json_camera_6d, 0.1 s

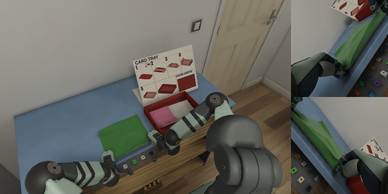R 24 234 1025, -17 48 86, -53 -78 33, 0, tips 12 41 101, 17 48 105, 3 44 104, -11 41 102. L -171 307 951, -10 46 88, 29 86 -41, 0, tips 12 -37 105, 19 -45 106, 4 -41 106, -11 -39 102. Base. Camera 911, 0 -71 -71
{"right": {"position": [0.024, 0.234, 1.025], "rotation": [-0.830, 0.398, -0.390, -0.529, -0.781, 0.330], "gripper": 0.000, "thumb": [0.012, 0.041, 0.101], "index": [0.017, 0.048, 0.105], "middle": [0.003, 0.044, 0.104], "ring": [-0.011, 0.041, 0.102]}, "left": {"position": [-0.171, 0.307, 0.951], "rotation": [0.951, -0.214, 0.224, 0.292, 0.862, -0.414], "gripper": 0.000, "thumb": [0.012, -0.037, 0.105], "index": [0.019, -0.045, 0.106], "middle": [0.004, -0.041, 0.106], "ring": [-0.011, -0.039, 0.102]}, "base": [0.000, 0.000, 0.000]}

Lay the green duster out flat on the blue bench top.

{"right": {"position": [0.027, 0.238, 1.024], "rotation": [-0.830, 0.396, -0.392, -0.533, -0.768, 0.354], "gripper": 0.000, "thumb": [0.014, 0.041, 0.101], "index": [0.017, 0.042, 0.103], "middle": [0.003, 0.045, 0.104], "ring": [-0.011, 0.045, 0.102]}, "left": {"position": [-0.169, 0.312, 0.949], "rotation": [0.951, -0.217, 0.221, 0.296, 0.849, -0.438], "gripper": 0.000, "thumb": [0.014, -0.050, 0.101], "index": [0.017, -0.034, 0.102], "middle": [0.004, -0.038, 0.104], "ring": [-0.011, -0.041, 0.102]}, "base": [0.000, 0.000, 0.000]}
